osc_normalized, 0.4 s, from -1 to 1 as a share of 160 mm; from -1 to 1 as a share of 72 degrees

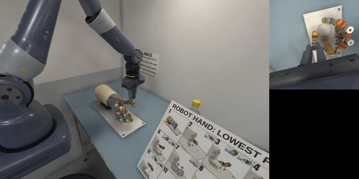R 502 -38 155, 1 0 -100, -100 -8 -1, 14. Base. Camera 121 -472 500, 60 66 -46, 75 -66 3

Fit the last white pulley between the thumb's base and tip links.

[-0.002, 0.003, -0.060, 0.000, 0.000, 0.000, 0.99, 0.000, 0.000, 0.000]
